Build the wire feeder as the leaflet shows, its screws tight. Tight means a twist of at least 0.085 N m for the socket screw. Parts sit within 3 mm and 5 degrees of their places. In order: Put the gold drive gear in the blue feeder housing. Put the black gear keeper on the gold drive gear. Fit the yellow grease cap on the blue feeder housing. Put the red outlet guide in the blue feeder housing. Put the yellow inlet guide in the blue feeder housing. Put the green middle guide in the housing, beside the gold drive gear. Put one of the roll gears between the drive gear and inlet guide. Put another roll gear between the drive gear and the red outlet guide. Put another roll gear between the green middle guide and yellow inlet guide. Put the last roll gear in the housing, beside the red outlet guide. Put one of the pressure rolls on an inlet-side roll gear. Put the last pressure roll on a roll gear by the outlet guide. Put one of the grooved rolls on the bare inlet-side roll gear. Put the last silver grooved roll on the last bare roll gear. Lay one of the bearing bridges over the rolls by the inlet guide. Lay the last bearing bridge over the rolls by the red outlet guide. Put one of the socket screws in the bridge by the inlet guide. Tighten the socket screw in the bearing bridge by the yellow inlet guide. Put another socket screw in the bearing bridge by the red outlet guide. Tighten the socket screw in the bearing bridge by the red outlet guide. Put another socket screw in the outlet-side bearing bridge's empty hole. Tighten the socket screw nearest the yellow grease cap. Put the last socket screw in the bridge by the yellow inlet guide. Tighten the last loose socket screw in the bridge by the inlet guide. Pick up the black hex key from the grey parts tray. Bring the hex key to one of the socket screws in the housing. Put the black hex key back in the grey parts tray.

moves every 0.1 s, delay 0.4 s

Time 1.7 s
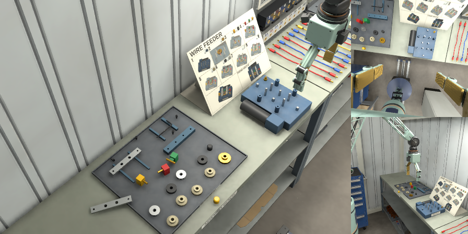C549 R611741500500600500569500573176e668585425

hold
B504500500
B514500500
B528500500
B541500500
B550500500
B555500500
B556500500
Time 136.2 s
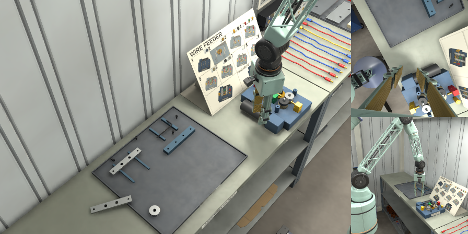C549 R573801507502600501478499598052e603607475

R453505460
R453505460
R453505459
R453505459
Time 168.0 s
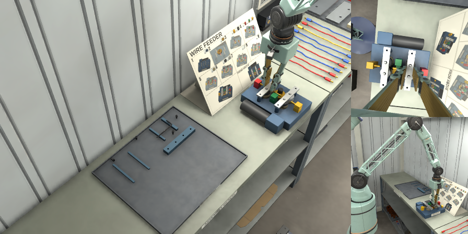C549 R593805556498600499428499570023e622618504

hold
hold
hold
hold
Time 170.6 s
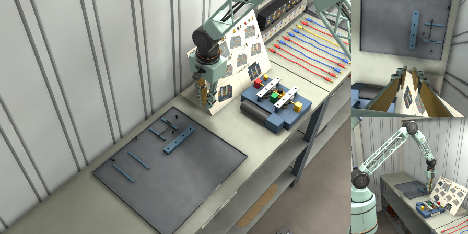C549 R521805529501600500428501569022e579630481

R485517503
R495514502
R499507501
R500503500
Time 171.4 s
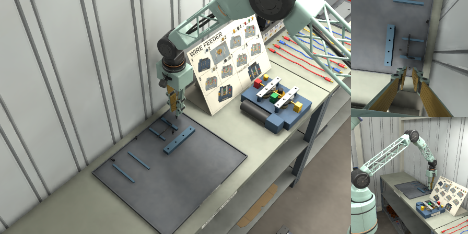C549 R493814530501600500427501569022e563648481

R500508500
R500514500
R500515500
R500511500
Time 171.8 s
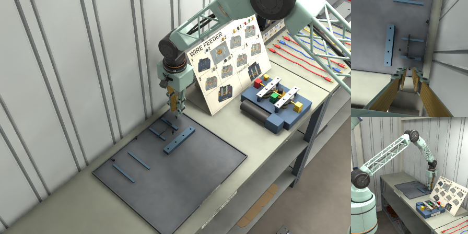C549 R493814530500600500427500569022e563647481

R500506500
R500504500
hold
hold
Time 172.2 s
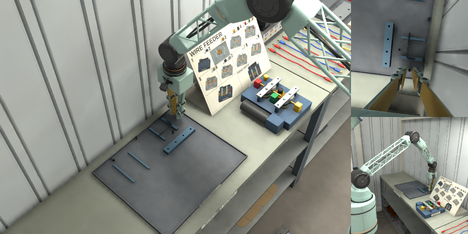C549 R493819530500600500427500569021e562651482

R500500500500500500478
hold
hold
hold
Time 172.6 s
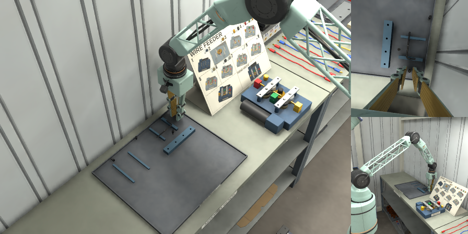C549 R493821530500600500427500569021e561652483

hold
hold
hold
hold
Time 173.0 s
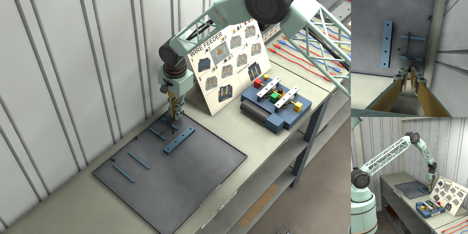C549 R493821530500600500427500569009e561652483

R501489500
R505478500
R521475500500496500500
R539480501500492500500
R552484502499490500500
R557486502499489499500
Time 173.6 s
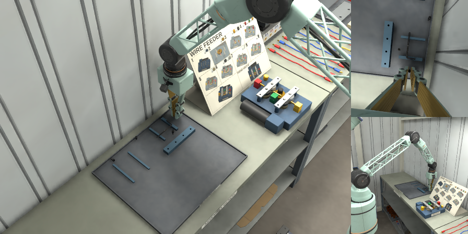C549 R494818530500600500427500569008e562651482

R559489503499488498500
R559489504499488497500
R559488506499488497500
R559489508499488497500
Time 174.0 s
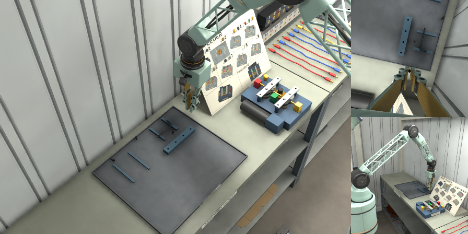C549 R508810530498600501421498561008e572637482

R559489510499488497500
R558489511499489497500
R557488512500489498500
R558488513500488498500
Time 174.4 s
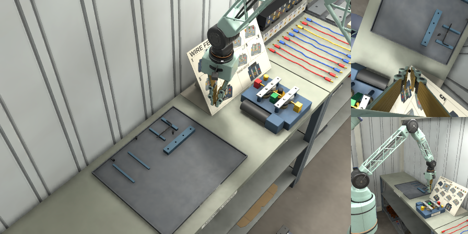C549 R534805532498600501411498545008e587625485

R558489513499488498500
R558489513499488497500
R558489513500488497500
R558489513500488498500
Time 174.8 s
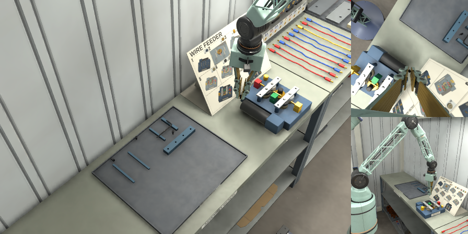C549 R563799538498600500404498527008e603616488

R558488513500489498500
R557489513500489498500
R553491511500489497500
R546495510500490497500
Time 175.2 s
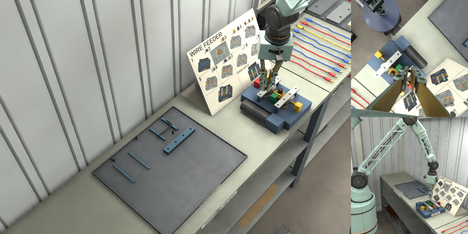C549 R588794544498600500400498508008e620609492

R532504508500493497500
R520513505500496498500
R509520503
R503520501
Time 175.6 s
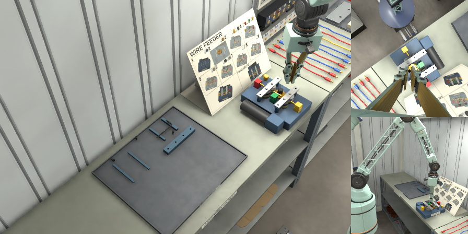C549 R610790549498600500400498493008e636604493

R500515501
R500508500
hold
hold
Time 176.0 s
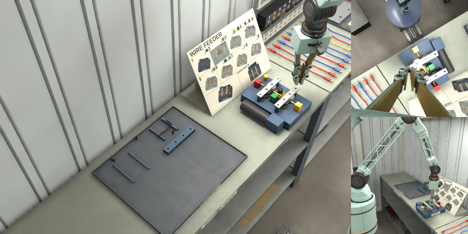C549 R620794551499600499401499486008e641607498

hold
hold
hold
R500502501
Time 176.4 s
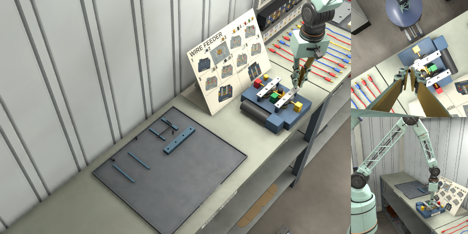C549 R620799551500600500401500486008e639609501

R500504501
R500505500
R500505499
R500505500
R500504500
R500504500
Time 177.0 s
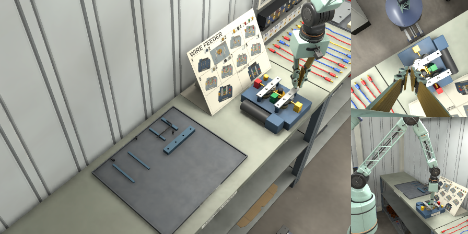C549 R620800551500600500401500486008e639610502

R500504500
hold
hold
R500502499500517499500
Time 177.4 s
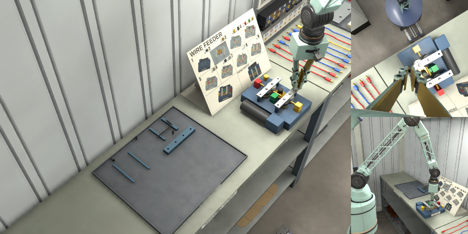C549 R620802551500600500401500486008e639611503

R500502499500534499500
R500502499499540500500
R500502499499540501500
R500502499500540500500
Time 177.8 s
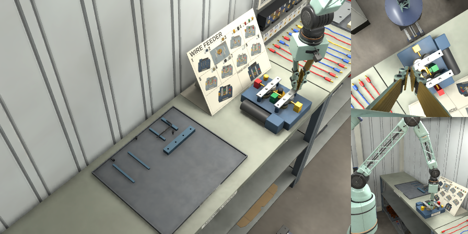C549 R620802552499600500401499486007e639611503

R500502499500540499500
R500502500499540500500
R500502500499540501500
R500502500500540500500
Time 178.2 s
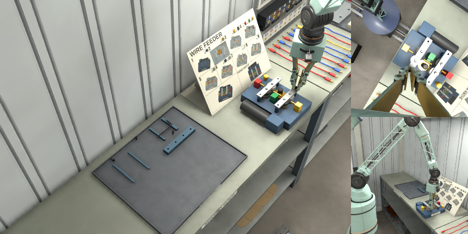C549 R620802552499600500409499541007e639612504

R500502500501540499500
R500502500500539500500
R499502500500540501500
R500502500500540500500
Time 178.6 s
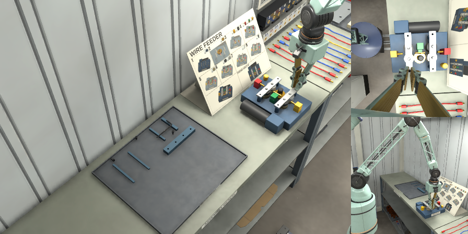C549 R620802552499600499449500586007e639612504

R500502500500540500500
R500501501500540501500
R500501501500540500500
R500501501500540500500
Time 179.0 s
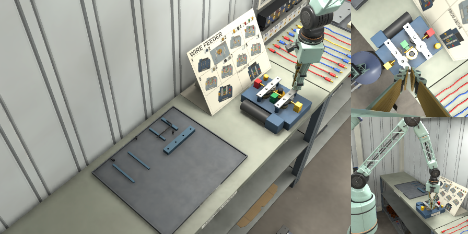C549 R620802551500600500508500600007e638611503

R500501501500540500500
R500501501500540501500
R500501501500540500500
R500501501500540500500
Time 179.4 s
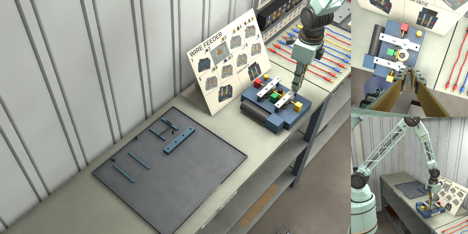C549 R620802551500600500563500577007e638612503

R500501501500540500500
R500501501500540500500
R501501501500540500500
R501501501500540500500
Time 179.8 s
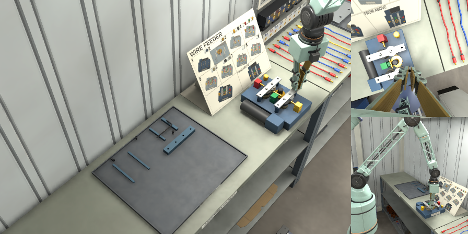C549 R620802551500600500596500527007e638612504

R501501501500540500500
R501501501501540499500
R501501501500540500500
R501500501500540500500
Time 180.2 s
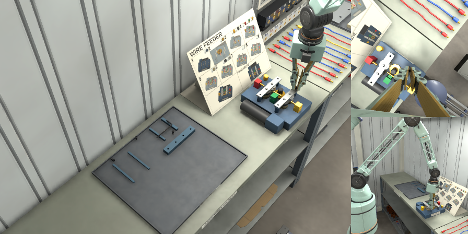C549 R620802551500600500594500467007e638612504

R501500501500540500500
R501500500501541499500
R501500500500540500500
R501500500500540500500
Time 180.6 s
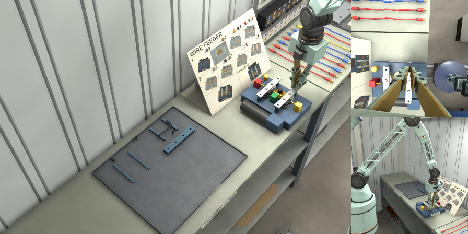C549 R620803551500600500558500418007e638612504

R501500500500540500500
R501500500500540499500
R501500500500540500500
R501500500500540500500
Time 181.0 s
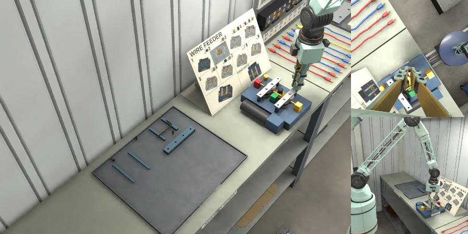C549 R620803551500600500500500400007e638612504

R501500500500534500510
R501500500499519500507
hold
hold
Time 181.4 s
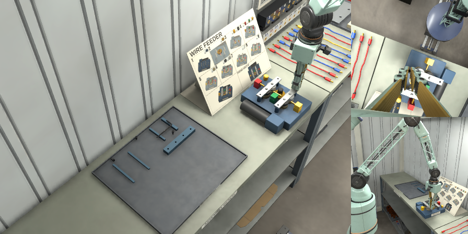C549 R620803551500600500442500418007e638612503

hold
hold
R500500500501483499500
R500500500501466499500
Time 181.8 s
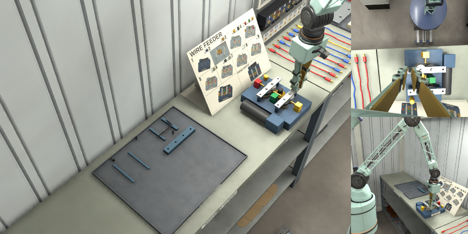C549 R620803551500600500419499441015e639612504

R499500500500461500500
R500500500499460500500
R500500500500460500500
R500500500500461500500
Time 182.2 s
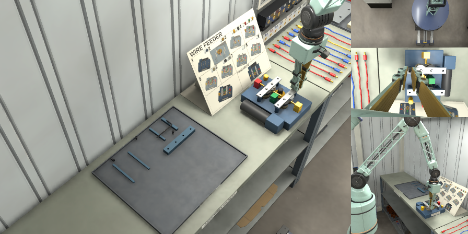C549 R620803551500600500426500433015e638612504

R500500500500461500500
R500500500500461500500
R500500500500461500500
R500500500500461500500
